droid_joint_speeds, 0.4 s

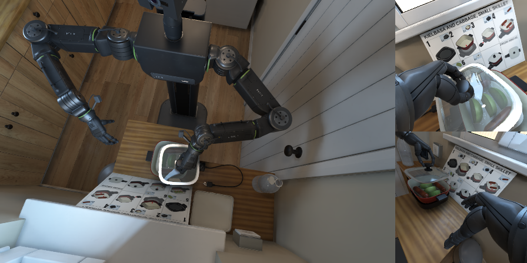R joints 102 91 -110 133 95 -41 22, 382 -227 194, -17 38 -91, 91 41 0, 81, tips 13 -10 103, 18 89 104, 3 89 105, -10 90 102, -24 88 86. L joints 75 54 -84 129 45 -63 90, 472 88 178, 0 -39 -92, -100 1 0, 29, tips 12 -20 104, 20 -60 106, 5 -62 105, -8 -36 47, -18 -36 42. Torso joints 760. Base. Camera 581 132 1007, -30 1 -95, -15 99 6

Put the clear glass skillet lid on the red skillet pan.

[0.00, 0.00, 0.00, 0.00, 0.00, 0.00, 0.00, 0.00, 0.000, 0.000, 0.000, 0.000, 0.000, 0.000, 0.000, 0.000, 0.000, 0.000, 0.000, 0.000, 0.000, 0.000, 0.000, -0.05, -0.20, -0.03, -0.05, -0.04, 0.00, -0.05, 0.82, 0.000, 0.000, 0.000, 0.000, 0.000, 0.000, 0.000, 0.000, 0.000, 0.000, 0.000, 0.000, 0.000, 0.000, 0.000, 0.000, 0.000, 0.000, 0.000]
